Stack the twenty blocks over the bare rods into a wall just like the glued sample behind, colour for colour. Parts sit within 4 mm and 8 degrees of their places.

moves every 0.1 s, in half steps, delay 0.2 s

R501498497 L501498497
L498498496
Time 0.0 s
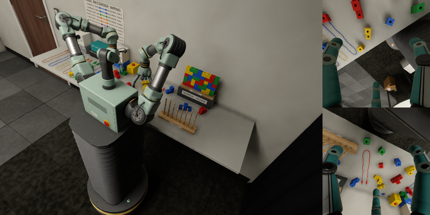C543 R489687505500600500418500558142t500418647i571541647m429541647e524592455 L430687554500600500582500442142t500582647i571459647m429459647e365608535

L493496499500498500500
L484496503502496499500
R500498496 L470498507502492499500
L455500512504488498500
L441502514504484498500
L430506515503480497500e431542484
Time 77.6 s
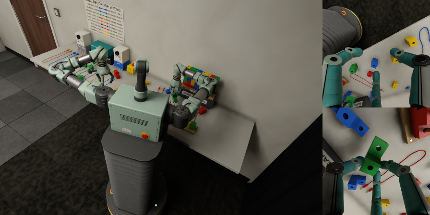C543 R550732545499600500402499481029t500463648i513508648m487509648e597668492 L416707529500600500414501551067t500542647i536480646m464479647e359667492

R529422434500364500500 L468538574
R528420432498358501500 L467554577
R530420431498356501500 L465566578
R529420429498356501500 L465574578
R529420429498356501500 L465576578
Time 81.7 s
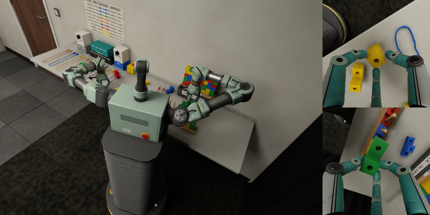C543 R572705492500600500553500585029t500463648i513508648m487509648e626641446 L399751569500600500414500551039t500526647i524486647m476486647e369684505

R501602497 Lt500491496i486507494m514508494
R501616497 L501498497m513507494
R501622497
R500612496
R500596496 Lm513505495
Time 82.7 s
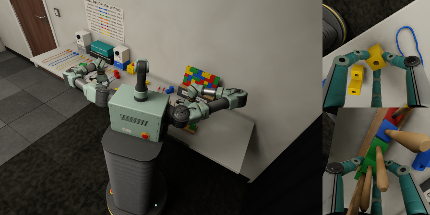C543 R572739491500600500553500585029t500463648i513508648m487509648e627659453 L399752568500600500414500551033t500523645i523489646m478489646e369684504

hold
hold
Rt500502499i497495498m503494498 L501490497
R501494497t500501499i499498499m501498499 L501482497
R501484497t500499500i501501500m499501500 L503466497500502500500
R501468497t500499500i502502500m498502500 L506450495500506500500m513504495
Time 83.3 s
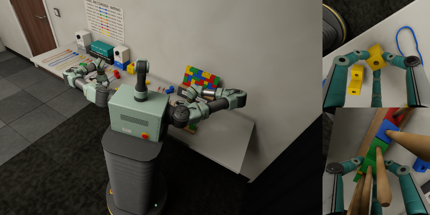C543 R572740492500600501553500585030t500461648i513508648m487508648e627659453 L399751568500600500414500551033t500523645i523488646m478489646e369684504

R501436497t500498500i504502500m496502500e498460490 L521434488500518500500
R501404497t500497500i504502500m496502500 L539422480500534500500
R501380497t500491499i517509499m483509499 L564416471500556500500
R500372496t500484499i523513499m476513499 L584412461500574500500
R500390496t500489499m479511499 L598412455498588501500
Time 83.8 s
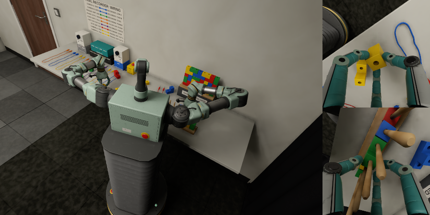C543 R572730492500600501553499585039t500458648i517511648m484511648e627652450 L402742567500600500420500559033t500523645i523488646m478488646e368679504

R501416497500502500500t500497499 L607412450498596501500
R503448501500510500500t500504500 L611412449498600501500
R509472505500524500500t500506500 L613412448500602500500
R514488511500552500500t500506500 L613412448500602500500
R521496517500580500500 L610412447500602500500t500494498i486504495m514504495
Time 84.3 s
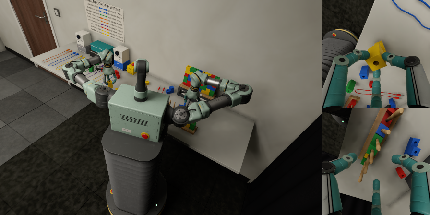C543 R572713492500600501555499584079t500449647i539523647m461523647e626645447 L421725559500600500466500594033t500523645i523488646m478488646e372672509

R528498522500610500500 L610412447498602501500
R535498528500630500500t500501500e503510501 L612414446498602501500
R538498531500642500500 L613420448498602501500
R539498533500646500500 L612432446500600500500
R539498533500648500500 L610450447499600498500
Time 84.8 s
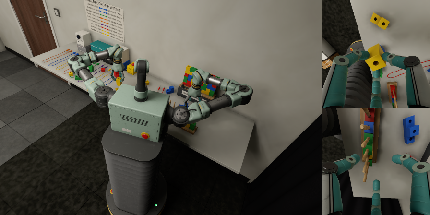C543 R577712496500600501593500538076t500454646i539523647m460523647e627646446 L442709549499600500532500595033t500522645i523488646m478488646e382662518

R539498533500650500500 L610466447499600498500
R539498533500650500500 L610480447497602499500
R539498533500650500500 L610490447498602501500
R537496533502650499500 L611496449500602500500
R538498535502650499500e499512512 L611498449500600500500
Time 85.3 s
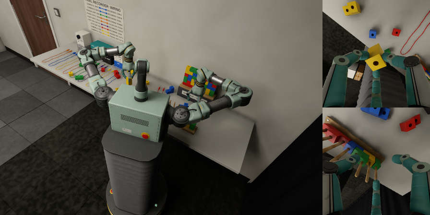C543 R585712503500600500577500436076t500454646i539523647m460523647e628650447 L465701539499600500588501548033t500522645i523488646m478488646e398655526

R537496533502650499500e496508515 L610498447499600498500
R537498533500650500500 L610498447499600498500
R537500533500650500500 L608498448499602498500
R537504533500650500500 L608498448500602500500
R537516533500650500500 L608498448500602500500
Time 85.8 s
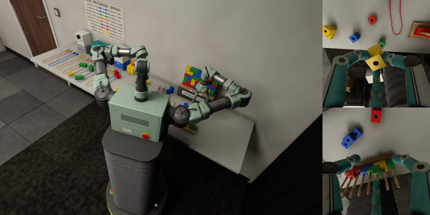C543 R592712509500600500499500400076t500454646i539523647m460523647e628652449 L484701530499600500600501490033t500522645i523488646m478488646e417651533

R537528533500650500500 L610498447500602500500
R537546533500650500500 L610496447499600498500
R537560533499650498500 L608498448499600498500
R537568533501650497500 L608498448499600498500t500495498i485504494m515504494
R536572534501650497500 L606498449500602500500
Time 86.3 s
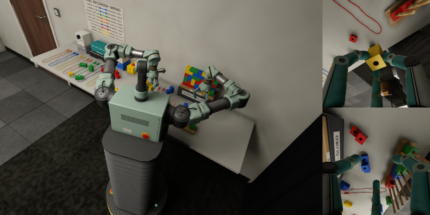C543 R601718517499600500411499454076t500454646i539523647m460523647e628659452 L508701519499600500567501426033t500522645i523488646m478488646e440646534

R536574534502650499500 L608496448499602498500
R535576532502648499500e494554525 L608496448499602498500
R534576531502638499500e490550527 L608498448499602498500
R530574526502624499500 L606498449501600497500
R523570520502598499500 L599498452502594499500
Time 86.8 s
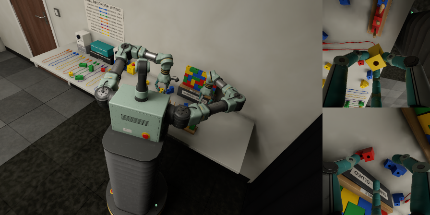C543 R607731523500600500408500539076t500454646i539523647m460523647e627669456 L527701511499600500513500401033t500522645i523488646m478488646e462642530

R516560515500570500500 L588498457502584499500
R508546507500542500500 L568496466500566500500
R503532503 L548498476499548498500
L526498484499528498500
R497506499
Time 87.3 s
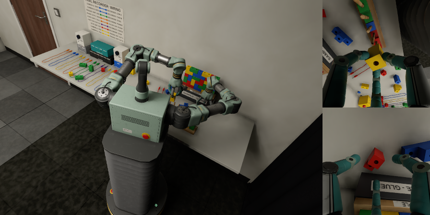C543 R612744527500600500442500582076t500454646i539523647m460523647e626676458 L545701503499600501458501409033t500522645i523488646m478488646e478640522

hold
hold
hold
hold
hold
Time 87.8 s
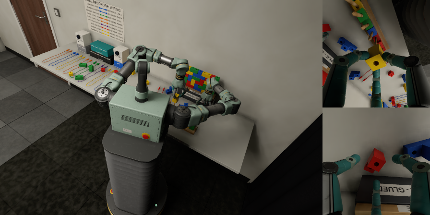C543 R612746527500600500444500583076t500454646i539523647m460523647e625677458 L547702501500600501450501413033t500522645i523488646m478488646e479640522

R495496498 L496498500
hold
L493498499t500496498
L495498498
Li484504494
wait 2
R497512499t500508500i493496500m507495500 L498504501502500499500i485504494
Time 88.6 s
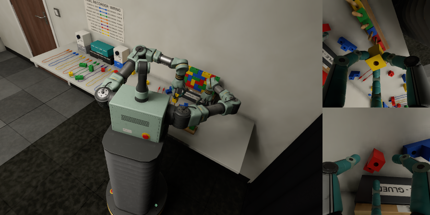C543 R612746527500600500444500583076t500454646i539523647m460523647e625677458 L547702501500600501450501413033t500523645i523488646m478488646e479640522

R497528497t500512500i490494500m510494500 L499512503
R497538497t500512500i490494500m510494500 L496522502504500498500t500496499
R497536497t500512500i490494500m511494500 L498530501
R497524499t500512500i489494500m511494500 L497542499e506540513
R497512499502500499500t500511500i489494500m511494500 L497558499m515503494e507550515
Rt500503499i495497498m505497498 L497582497
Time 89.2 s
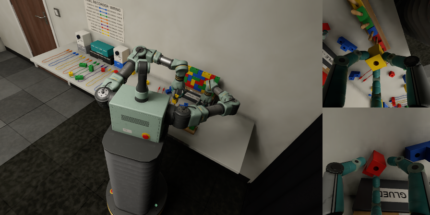C543 R611752527500600500444500583043t500472647i526515647m474515647e625680458 L547706502501600502450502413033t500523645i523488646m478488646e479643523

Rt500504498i492495496m508495496 L497602497
Rt500508495i487493493m513493493 L497618497
Rt500509496 L497622499
Ri487495495m513495495 L497612497
Rt500507498 L497594497
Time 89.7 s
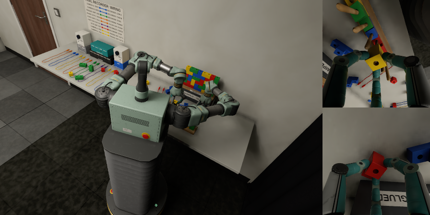C543 R611753527500600500444500583034t500477645i523512646m477512646e625680458 L547723502501600502450502413033t500523645i523488646m478487646e481656526

L497568497
L497546497i485503494
Rm513495495
L497510499
Li484504494
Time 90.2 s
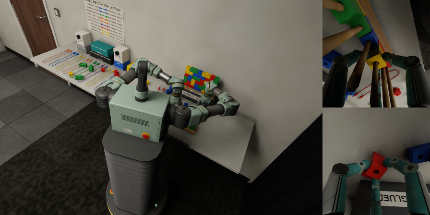C543 R612753527500600500444500583033t500477645i523512646m477512646e625680458 L547739502501600502450502413033t500522645i523488646m478487646e482665526

Lm516504494
hold
L497498497
Ri487496495m514496495 Lt500497499i489503496m511503496
R497492497 Lt500499500i496501499m504501499
R497484497 L497496499t500501500i501500500m499500500
R497472497500498500500 L497494499t500502500i502499500m498499500
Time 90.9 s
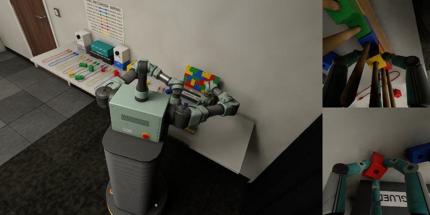C543 R611753527500600500444500583033t500478645i523512646m477512646e625680458 L547740502501600502450502413034t500523645i523487646m477487646e482665526

R496460495500494500500 L497490499t500504500i502498500m498498500
R491448491500484500500 L497482499t500505500i503498500m497498500
R485440483499472498500 L497470497t500513501i510494500m490494500
R477436475499456498500 L497438497t500515501i511493500m488493500e497470499
R470438468499442498500 L497406497t500513500
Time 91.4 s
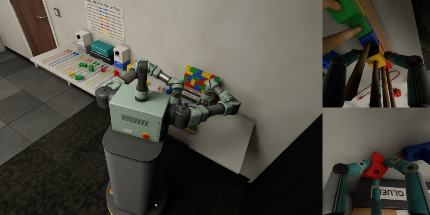C543 R611746526500600501439500579033t500478645i523512646m477512646e626677457 L547738502501600502450502413047t500530646i528485646m472484646e482664526

R464446461500430500500 L497380497t500507500
R461456459500424500500i486496495 L497372497
R464470460500426500500 L497388497500498500500
R468482464498432501500 L495414498500492500500
R474490472498446501500 L486446502498472501500
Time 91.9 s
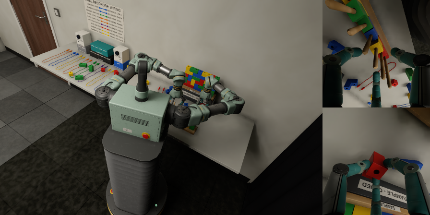C543 R605737519500600501411500546033t500478645i522513646m477512646e628671453 L547718502501600502450503413069t500543646i537479646m463479646e480651525

R482496480498462501500t500505497m515496494 L475472507497448499500
R488496488500478500500 L458486515499416498500e467514520
L446494516500388496500
Rt500505498i485496494 L436498519500368496500
L432498520500356496500
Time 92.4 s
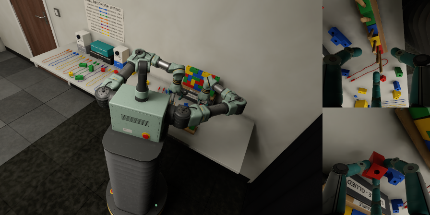C543 R602736516500600500402500522034t500478644i522513646m477513646e629670451 L542712504501600502484502401069t500543646i537479646m463479646e475649527

L429498522501350497500
L429498522501348497500e439530526
L429498522503346497500e447536523
Rt500504499 L429498522504346498500
Rm516496494 L430496521504346498500
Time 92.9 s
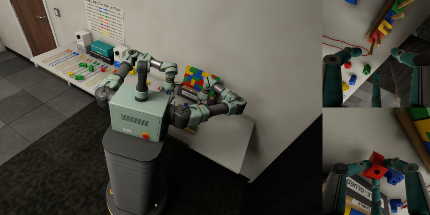C543 R602736516500600500402500522034t500478645i522513646m477513646e629670451 L529712508501600504572502431069t500543646i537479646m463479646e464654532

L429498522504346500500
L430498521504346500500
L429498522505346502500e449536513
L430498521505346502500e452542511
L429500522503346503500
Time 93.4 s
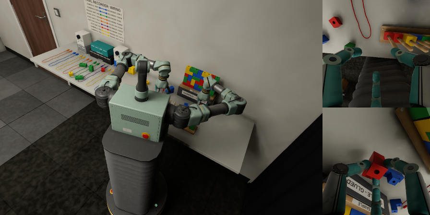C543 R602736516500600500402500522034t500478645i522513646m477513646e629670451 L516712513497600505597502525069t500543646i537479646m463479646e453660536

L429504524503346503500
L429512524503346505500
L429528524503346505500e440548504
L429542524501348506500e430550501
L429556524500348504500e420560498
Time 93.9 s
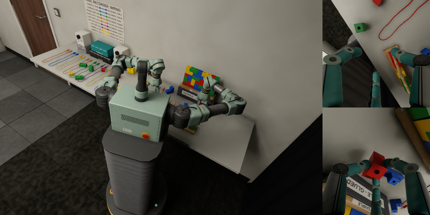C543 R602736516500600500402500522034t500478645i522513646m477513646e629670451 L503714518491600500530502595069t500543646i537479646m463479646e443669537

L427566523500348504500e417566492
L427570523500346504500e412580486
Ri485497494 L427572523498346505500e407578479
Rt500504499 L427572523497346503500e402586470
L427572523497348503500e401588462
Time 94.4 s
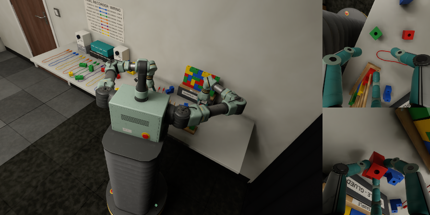C543 R602736516500600500402500522034t500478645i522513646m477513646e629670451 L490726523492599491435502576069t500543646i537479646m463479646e427682536

Rm516497494 L432568520496358502500e406578458
L438562518496372502500
L451546514498400501500
L465532510498428501500
L480518505500458500500
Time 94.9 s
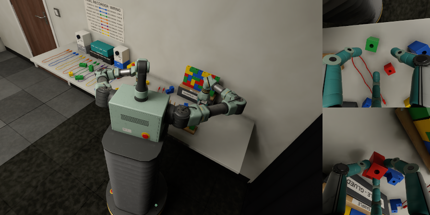C543 R601736516500600500402500522034t500478645i523513646m478513646e629670451 L479739527502599486400502496069t500543646i537479646m463479646e409697529

hold
L496502500
L497498499500498500500
hold
hold
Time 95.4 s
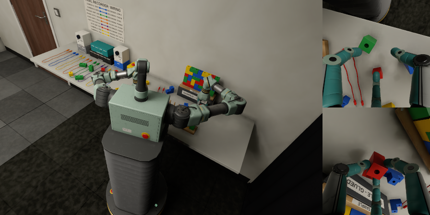C543 R602736516500600500402500522034t500478645i523513646m478513646e629670451 L476741528505599486402501478069t500543646i537479646m463479646e406700526

Rt500503499 B501503497
B504513487
B509528474
B513542461
B517552452
B519557446
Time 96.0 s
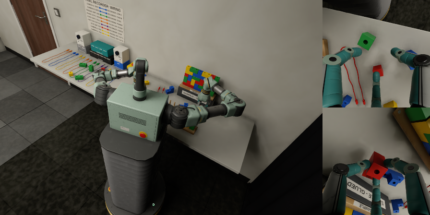C543 R600736513500600501404499528034t500478645i523513646m478513646e621670448 L476741533503599486401501485069t500543646i537479646m463479646e404700537

B520558445
R505500496i484498495 B519555448
B516547455
Rm515497494 B512536466
Ri484497494 B507522479
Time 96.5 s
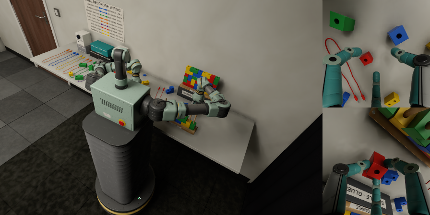C543 R588736510500600500411500546034t500478645i523514646m478513646e600670439 L470741554501599485400502504069t500543646i537479646m463479646e403700568

hold
Rm516497494 L503496492
hold
hold
Rt500502499
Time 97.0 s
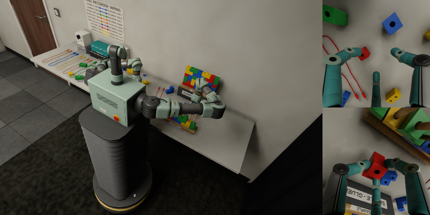C543 R588736508500600500413500549034t500478645i522514646m477513646e595670438 L471741555500599485400501507069t500543646i537479646m463479646e403700574

hold
hold
hold
hold
hold
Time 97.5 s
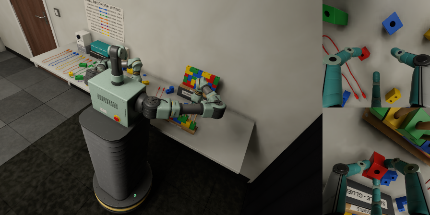C543 R587736509500600500412500548034t500478645i522514646m477513646e595670438 L471741556500599485400501507069t500543646i537479646m463479646e403700574

hold
hold
hold
R497490499 L485498507500496500500t500498500i499500500m501500500
R497482499 L469498519501490497500t500496500i495503500m505503500
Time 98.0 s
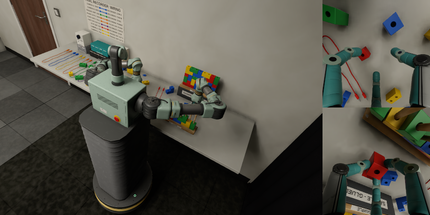C543 R588736509500600500413500548034t500478645i522514646m477513646e595670438 L471741555500599485400501507069t500543646i537479646m463479646e403700574

R497468497 L439498539502480495500t500497500i497501500m503501500
R494454496500496500500 L407498561504470494500t500497500i497502500m504502500
R489438494500488500500 L375498582505460491500t500492499i491505498m509505498
R482428491500476500500 L353498597507452490500t500498500i498502500m502502500
R475422485500462500500 L339498605507446490500t500501500i501500500m499500500
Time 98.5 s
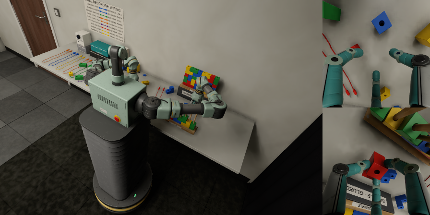C543 R587730508500600500412500547034t500478645i522514646m477513646e595667438 L460741563505599487400504494058t500537646i532481646m468481646e388699571

R469420481500450500500 L335498609509444491500i504498501m496498501
R465420477500442500500 L333496610509444491500
R462420476500436500500 L333496610510444493500
R461420474500434500500 L333496610510444493500
R461422474500432500500 L333496610513444494500
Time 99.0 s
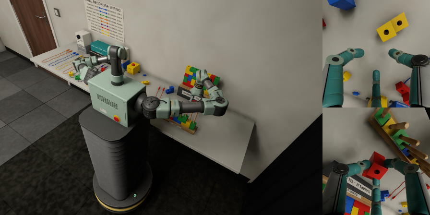C543 R582716505500600501402500518034t500478645i522514646m477513646e595660435 L430741585515599495409512459060t500538646i533481646m467481646e358693558

R460430475498432501500 L335496609514444496500
R460440475498430501500 L335496609514444496500
R460456475498432501500 L335496609514444496500
R461472474500432500500 L335496609514444498500
R461484474500432500500 L336496609514444498500
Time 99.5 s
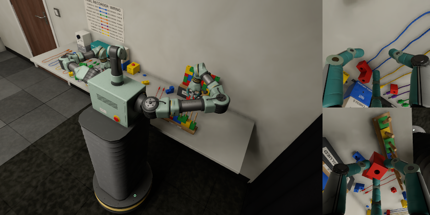C543 R574703501500600500404500473034t500478645i522514646m477513646e594652433 L399741607518598508431518430060t500538646i533481646m467481646e343683548

R461494474500432500500 L336496609513444500500
R461496474500432500500 L336496609513444500500
R461498474500432500500 L340500607514444502500
R464498475499436503500 L350504600512448503500
R469498477499444503500e497488495 L368510587512454503500
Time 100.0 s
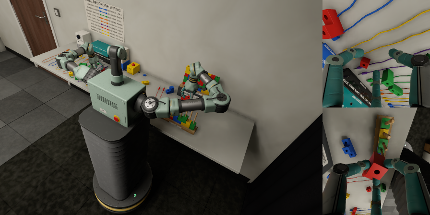C543 R567702496500600500425500434034t500478645i522514646m477513646e594651432 L368741629514597522461526412060t500538646i533481646m467481646e343682547

R476498482498456501500 L399510567508464503500
R484498485500470500500 L431510545505474502500
R490498489500482500500 L463506524503484503500
hold
hold
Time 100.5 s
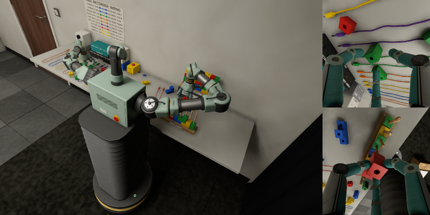C543 R562702494500600499447499415034t500478645i522514646m477513646e593649431 L348743643507595529482530406060t500538646i533481646m467481646e351687555

hold
hold
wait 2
L501496497
R503498497
R503500497
